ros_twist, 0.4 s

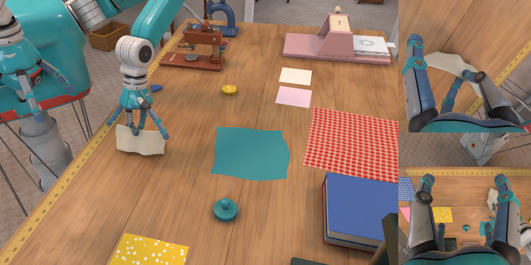R 416 44 269, 0 0 -100, 0 100 0, 126, tips 0 -73 123, 72 0 123, 0 72 123, -72 0 123. L 393 246 76, 15 -20 -97, 60 -75 25, 0, tips 0 3 123, 87 0 116, 0 -10 123, -88 0 115. Camera 1066 78 625, -68 36 -64, 50 87 -4

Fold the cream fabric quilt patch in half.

right_twist: {linear: {x: 0.000, y: 0.000, z: 0.000}, angular: {x: 0.00, y: 0.00, z: 0.00}}
right_gripper: {position: 0.126}
right_thumb: {thumb_x: 0.000, thumb_y: 0.000, thumb_z: 0.000}
right_index: {index_x: 0.000, index_y: 0.000, index_z: 0.000}
right_middle: {middle_x: 0.000, middle_y: 0.000, middle_z: 0.000}
right_ring: {ring_x: 0.000, ring_y: 0.000, ring_z: 0.000}
left_twist: {linear: {x: -0.055, y: 0.073, z: -0.029}, angular: {x: -0.44, y: -0.35, z: 0.00}}
left_gripper: {position: 0.000}
left_thumb: {thumb_x: 0.000, thumb_y: 0.000, thumb_z: 0.000}
left_index: {index_x: 0.003, index_y: 0.000, index_z: -0.001}
left_middle: {middle_x: 0.000, middle_y: 0.000, middle_z: 0.000}
left_ring: {ring_x: 0.000, ring_y: 0.000, ring_z: 0.000}
